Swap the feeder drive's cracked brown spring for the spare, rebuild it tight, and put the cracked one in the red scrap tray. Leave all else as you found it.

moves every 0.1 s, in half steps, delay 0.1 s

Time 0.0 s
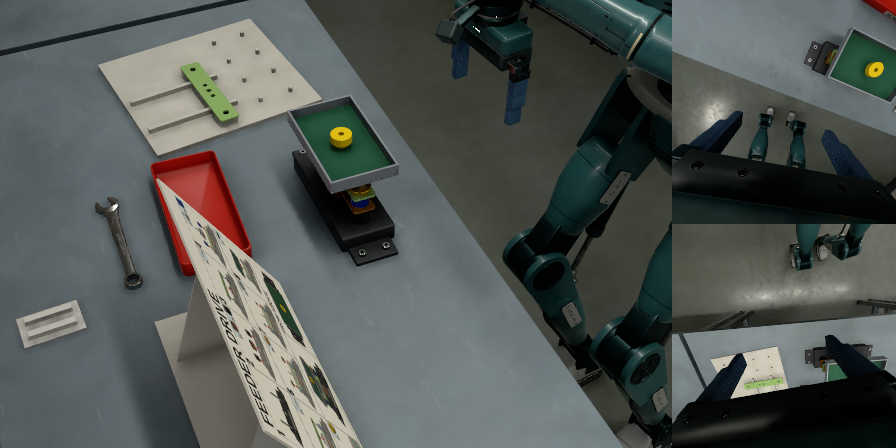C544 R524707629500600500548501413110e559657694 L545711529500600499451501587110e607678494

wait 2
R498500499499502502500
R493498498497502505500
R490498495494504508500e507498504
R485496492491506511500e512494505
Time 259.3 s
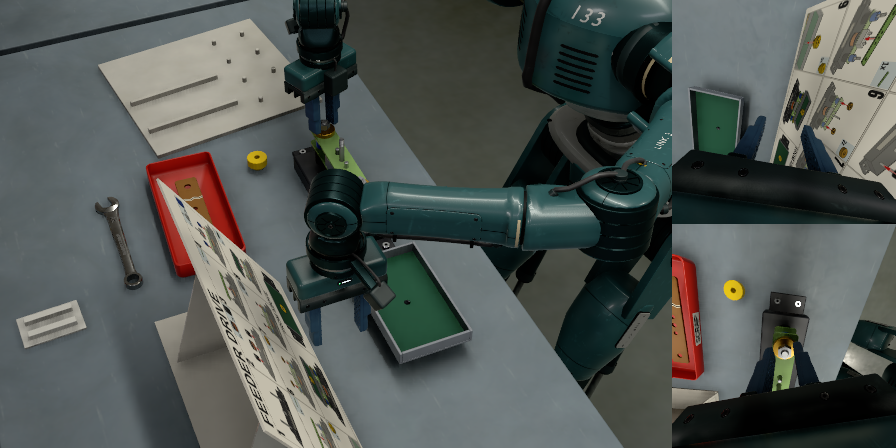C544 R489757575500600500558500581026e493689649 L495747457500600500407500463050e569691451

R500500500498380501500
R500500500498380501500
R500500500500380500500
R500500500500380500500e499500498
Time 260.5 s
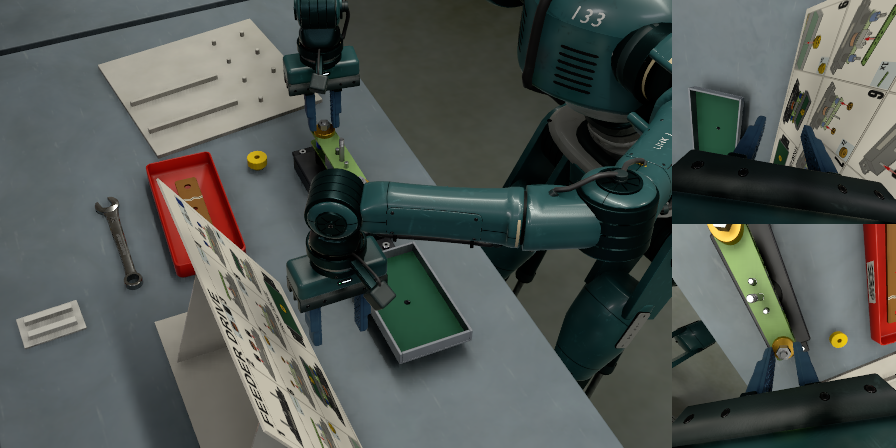C544 R488757575500600500409500459026e493691649 L495746457500600500407500463050e569691451

R500500500498380501500
R500500500498380499500
R500500500500380500500e499500498
R500500500500380500500
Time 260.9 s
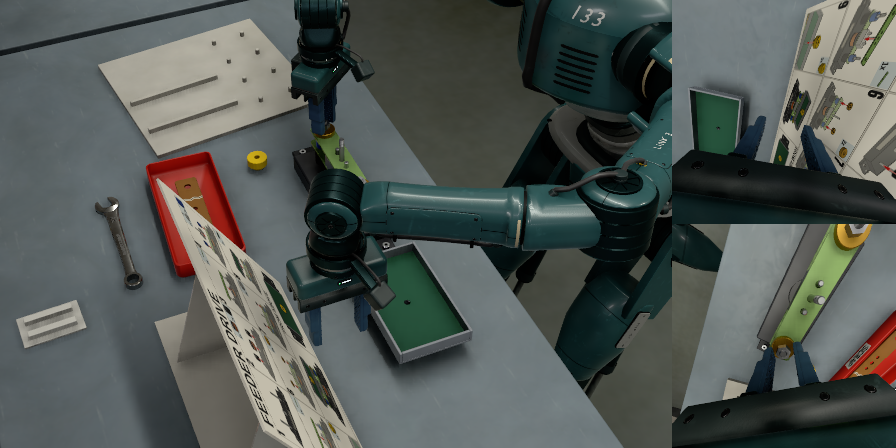C544 R489757575500600500473500404026e493691649 L495746457500600500407500463050e569691451

R500500500500380500500
R500500500500380500500
R500500500498380501500e501498502
R500500500499388498474
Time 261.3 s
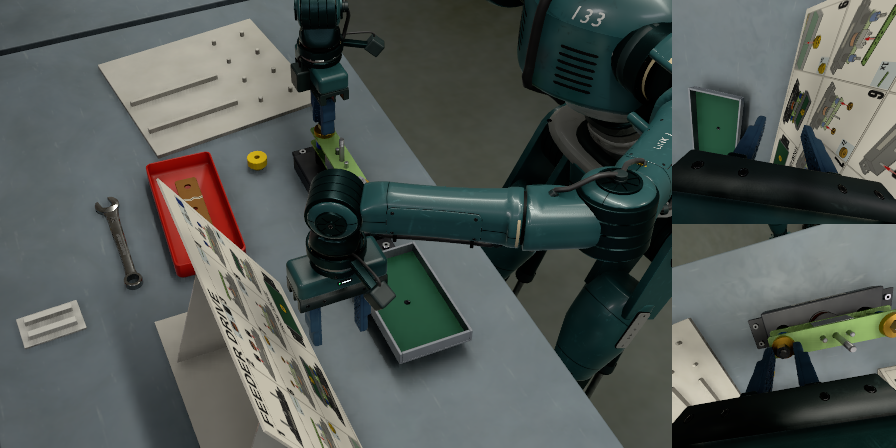C544 R488757575500600500556500417026e493692649 L495746457500600500407500463050e569691451

R500500500500428500500
R500500500500472500500
hold
R500500500500508500500
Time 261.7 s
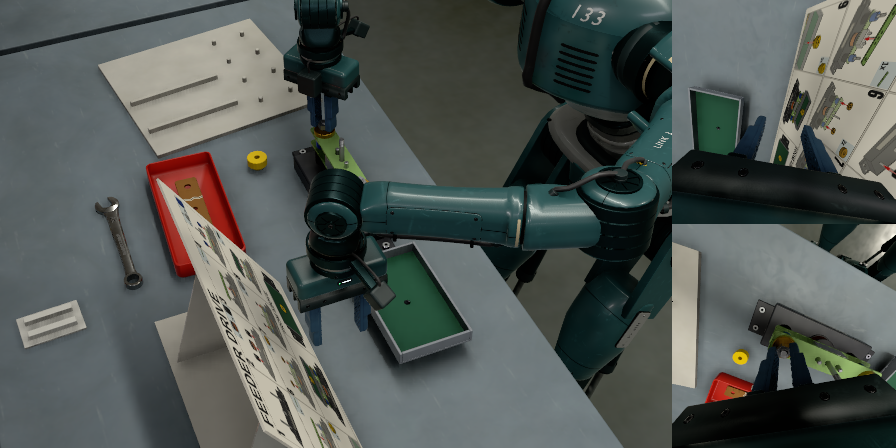C544 R489757575500600500586500449016e493692649 L495747457500600500407500463050e569691451

R500502500500550500500
R500502500500594500500
R500502500500618500500e501494498
R500502500502624499500
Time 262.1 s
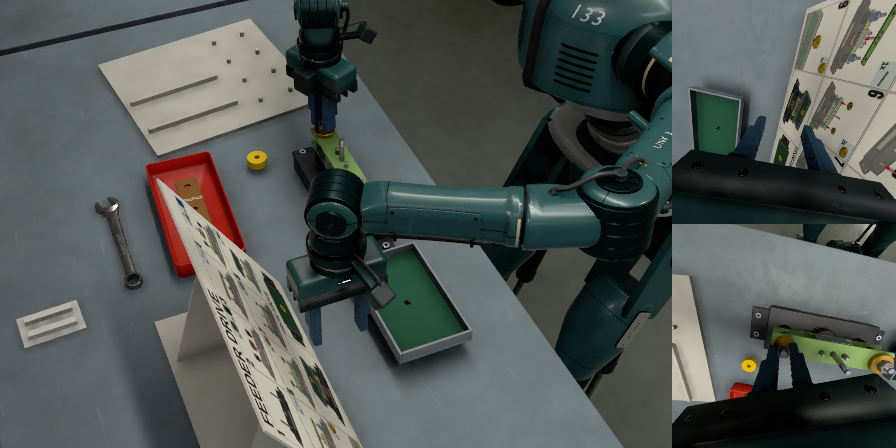C544 R488757575500600500555500416016e493692649 L495746457500600500407500463050e569691451

R502502499502624499500
R502502499500622500500
R501502498500622500500e499496498
R501502498502622499500
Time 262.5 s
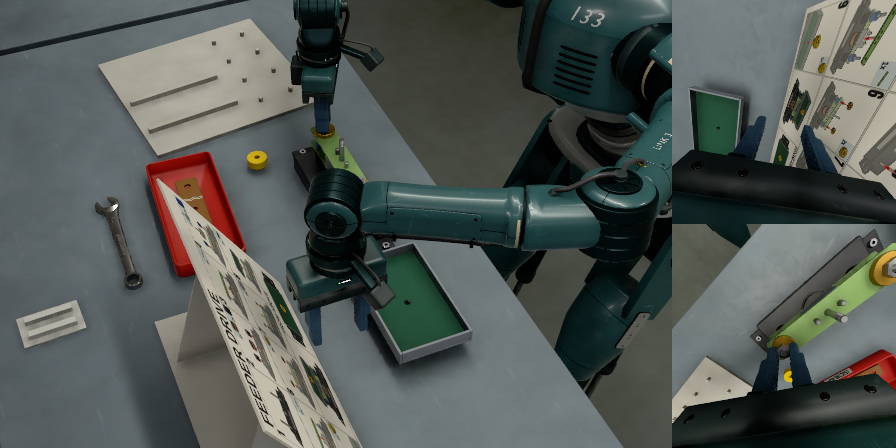C544 R488757575500600500469500405016e493691649 L495746457500600500407500463050e569691451

R501502498500622500500
R501502498500622500500e500498500
R501502496500622500500
R501502496500624500500
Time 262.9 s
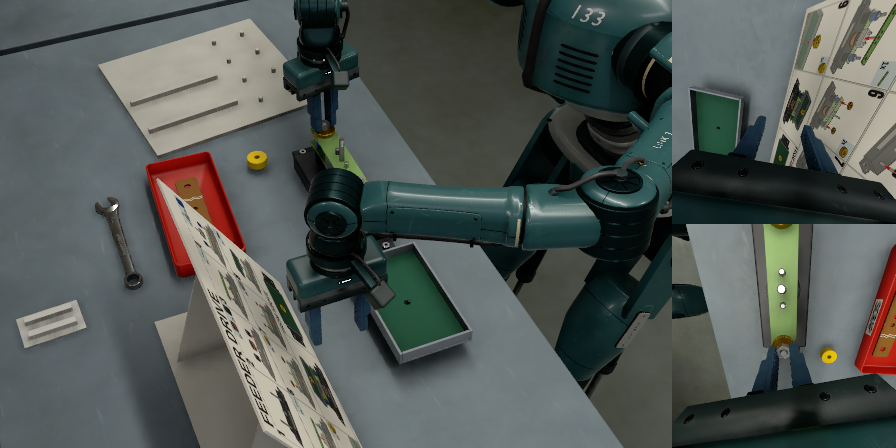C544 R489757575500600500407500464016e493691649 L495746457500600500407500463050e569691451

R501502496500624500500e500494494
R499502496500614500500
R499502496500572500500
R499502496500528500500
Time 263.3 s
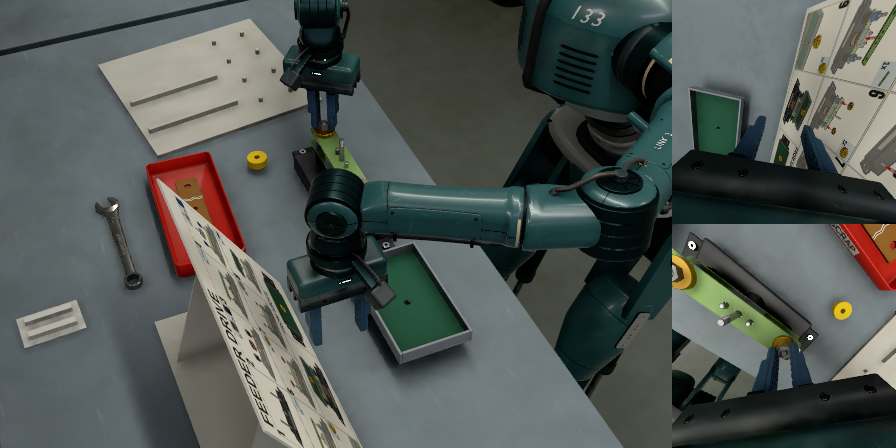C544 R489757575500600500411500545016e493690649 L495747457500600500407500463050e569692451

R499500496500506500500
hold
hold
R499502496500548500500
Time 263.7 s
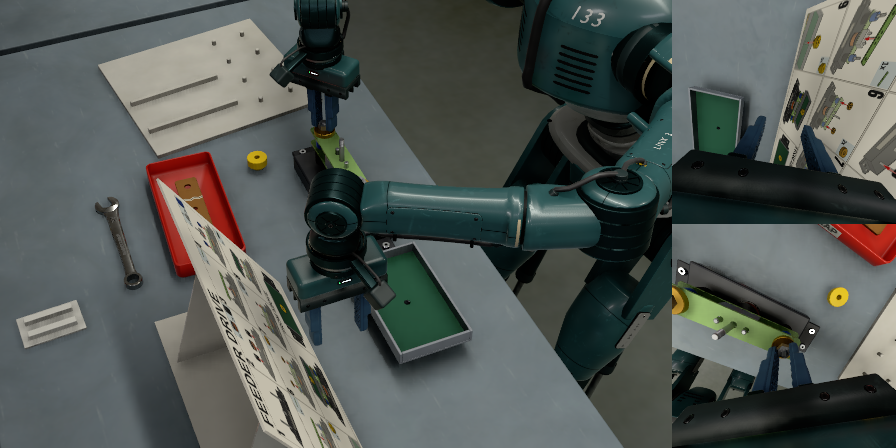C544 R489757575500600500414500550016e493690649 L495746457500600500407500463050e569692451

R499502496500598500500
R499502496501620502500e499494498
R497502497501622502500
R497502497501622502500
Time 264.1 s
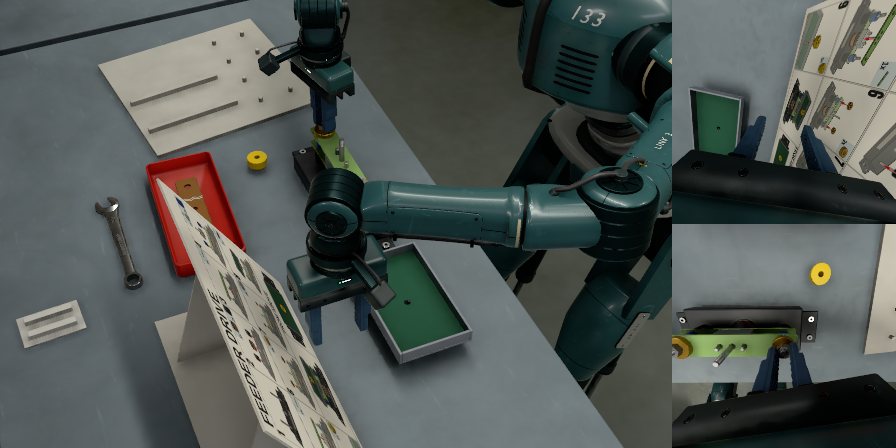C544 R489757575500600500463500593016e493689649 L495746457500600500407500463050e569691451

R497502497500624500500
R497502497502622499500e499494498
R498502499502620499500
R498502499502606501500
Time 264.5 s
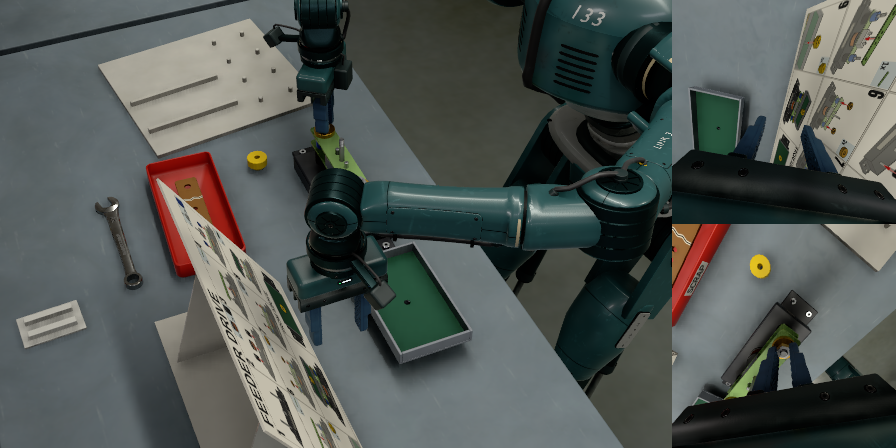C544 R489757575501600500549500587016e493689649 L495746457500600500407500463050e569691451

R498500499501586502500
R498500499500554500500
R498500499500526500515
R498500501500510500510
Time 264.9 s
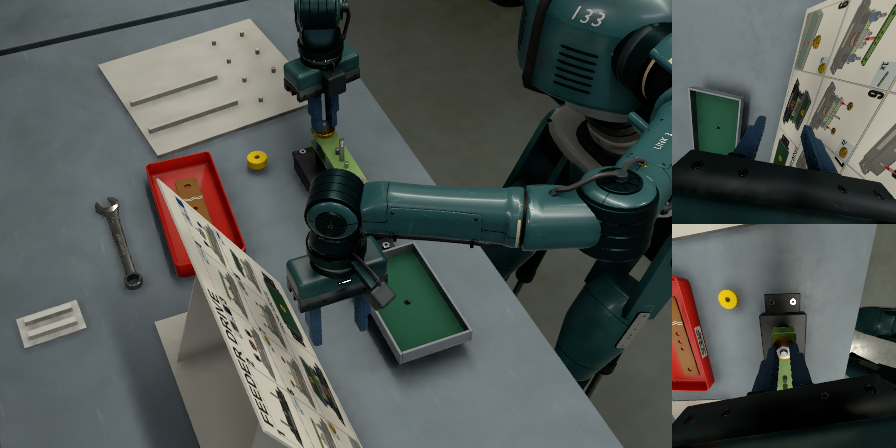C544 R489757575500600500586500550017e493689649 L495746457500600500407500463050e569691451

hold
hold
R500500500500490500500
R500500500500450500500e500496500
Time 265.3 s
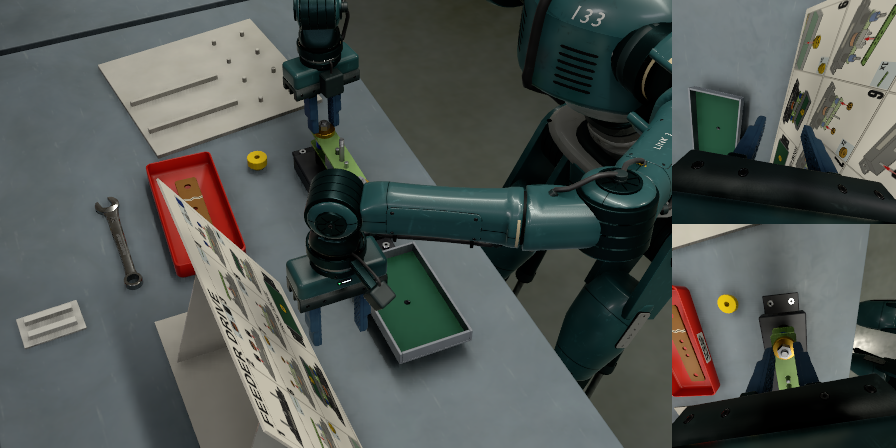C544 R489757575500600500588500548026e493689649 L495746457500600500407500463050e569691451

R500500500498408501500
R500500500498386501500
R500502500500380500500e499498496
R499500498500380500500
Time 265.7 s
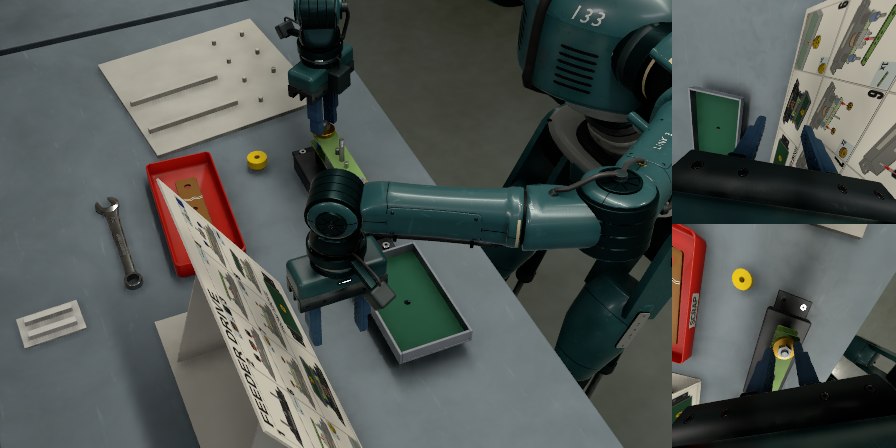C544 R489757575500600500539500592026e493689649 L495746457500600500407500463050e569691451

R499500498498380501500
R501500502498380501500
R501500502498380501500e501504504
R500500500500380500500
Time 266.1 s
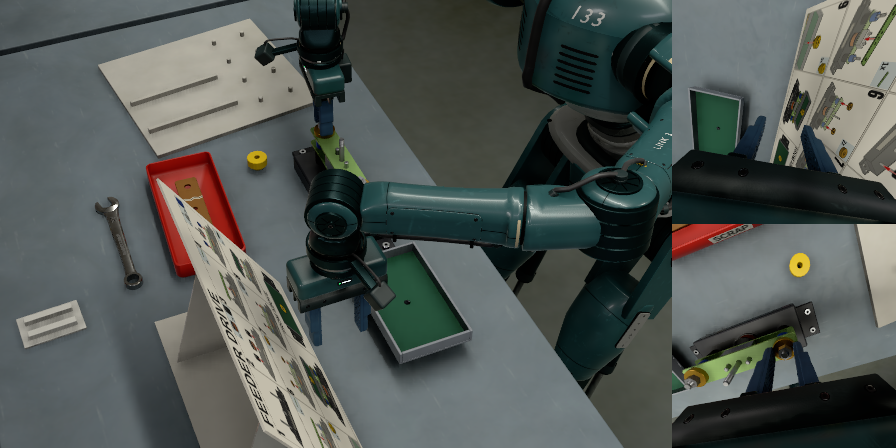C544 R489757575500600500455500589026e493690649 L495746457500600500407500463050e569691451

R499500498500380500500
R500500500500380500500e499500498
R500500500498380499500
R500500500498380499500
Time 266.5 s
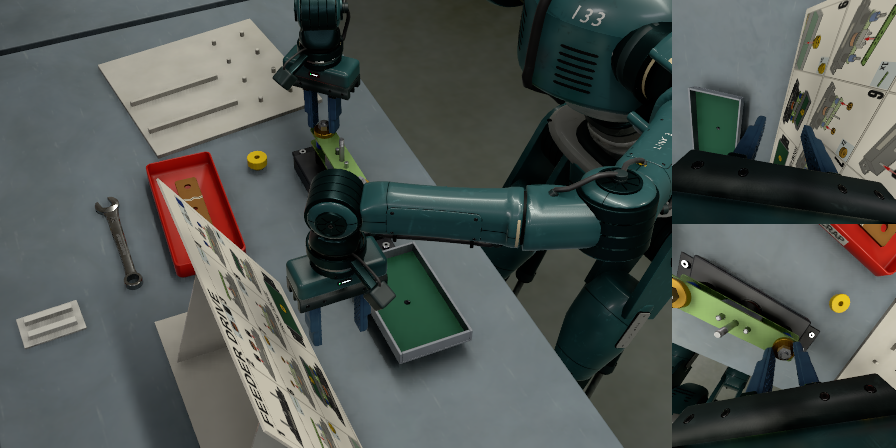C544 R489757575500600500403500523026e493690649 L495747457500600500407500463050e569691451

R500500500498380501500e501502502
R500500500500380500500
R500500500500378500500
R500502500500380500500e499500498
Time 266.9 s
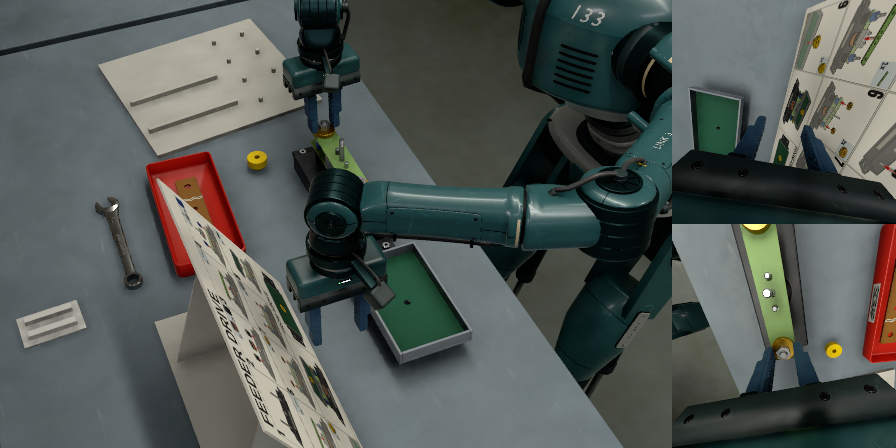C544 R489757575500600500420500440026e493691649 L495746457500600500407500463050e569691451

R500500500498380501500
R500498500498380499500
R501500502499380498500
R500500500500380500500e499498496
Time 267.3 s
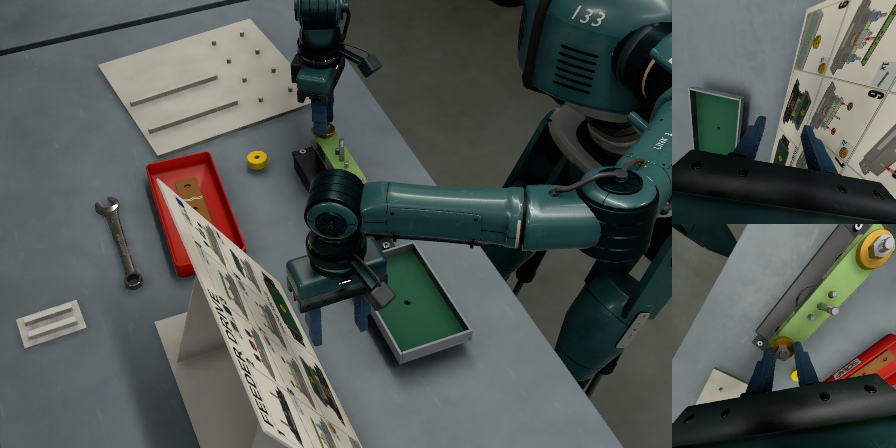C544 R489757575500600500494500400026e493692649 L495746457500600500407500463050e569691451

R500500500498378501500
R500500500498380501500
R500500500500388500474
R500500500500428500500
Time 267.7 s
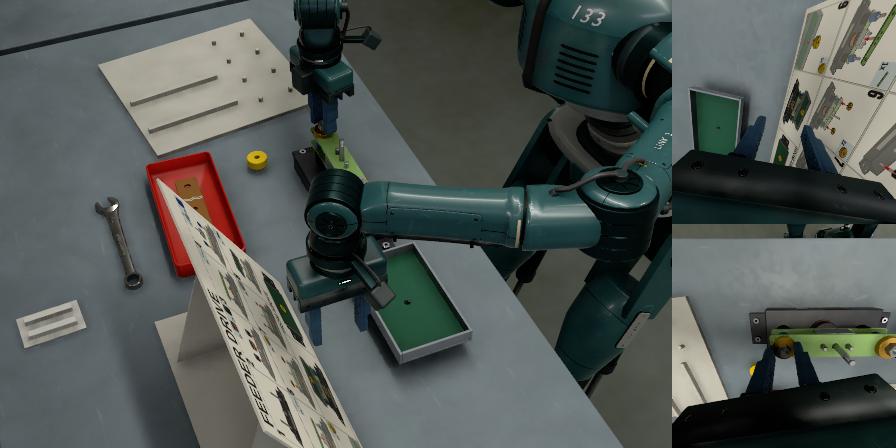C544 R489757575500600500573500431026e493693649 L495746457500600500407500463050e569691451

R500500500500472500500
R500500500
hold
hold
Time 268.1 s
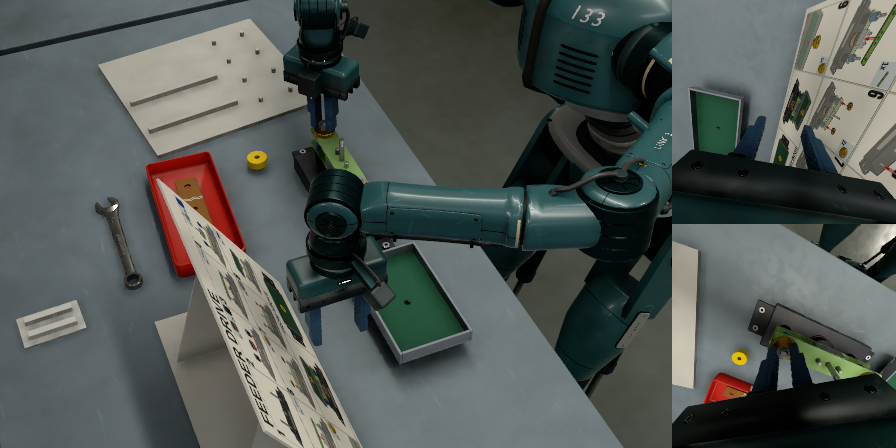C544 R489757575500600500586500449016e493693649 L495746457500600500407500463050e569691451

R500500500500550500500e501492496
R500500500500600500500
R500500500502620499500
R500500500502622499500
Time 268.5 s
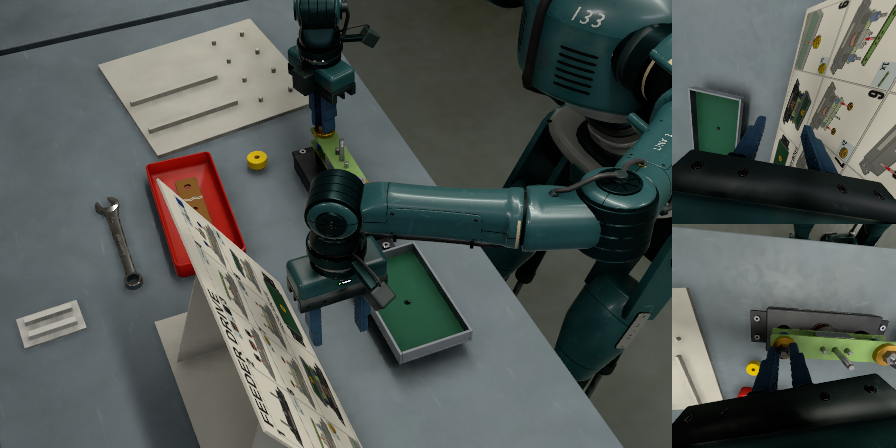C544 R488757575500600500545500411016e493692649 L495747457500600500407500463050e569692451

R502500499502622499500e499494498
R502500499502624501500
R501500498502624501500
R501500498500622500500e500498500
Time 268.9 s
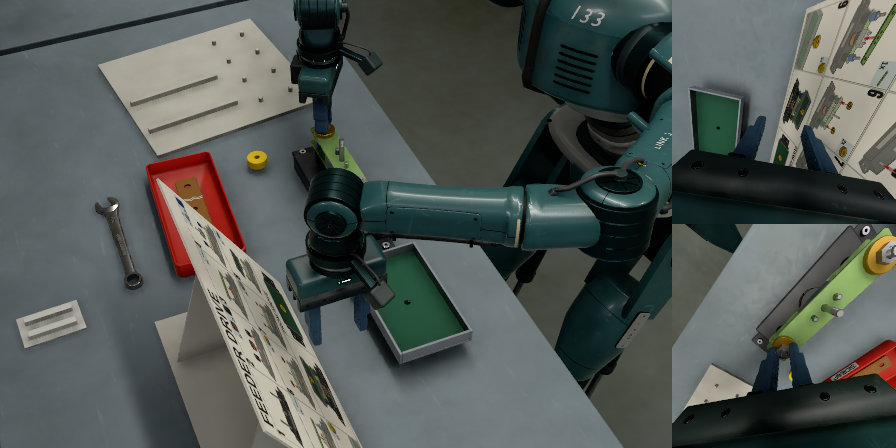C544 R488757575500600501458500409016e493691649 L495746457500600500407500463050e569691451

R501500498500622500500
R501500498500622500500
R501500498500622500500e500496500
R501500496500624500500
